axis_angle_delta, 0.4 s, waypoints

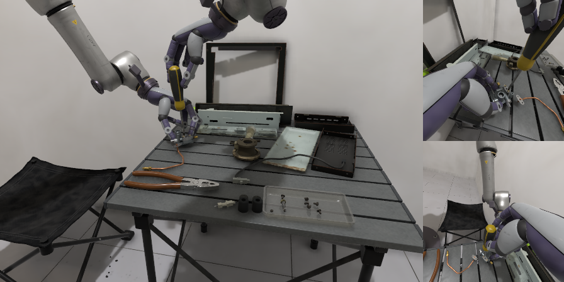R 573 24 181, -29 11 -95, 4 99 11, 17, tips 15 34 137, 24 73 138, 6 63 137, -11 29 78. L 601 62 23, -30 -55 -78, -88 48 0, 30, tips 17 -29 136, 24 -73 137, 5 -79 137, -11 -28 70. Camera 145 -487 320, 66 63 -40, 69 -72 -1

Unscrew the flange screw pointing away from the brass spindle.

right position: 0.1 0.0 0.9; rotation: 0.14 0.15 -0.98 3.6; gripper: 0.1; thumb: 0.0 0.5 -0.2; index: 0.0 -0.2 0.0; middle: 0.0 -0.2 -0.1; ring: 0.0 0.0 0.3
left position: -0.2 -0.1 -0.4; rotation: 0.83 0.34 -0.45 0.1; gripper: 1.5; thumb: -0.5 -2.2 -0.7; index: 0.1 0.4 -0.1; middle: 0.0 1.9 -0.8; ring: 0.0 0.0 0.0
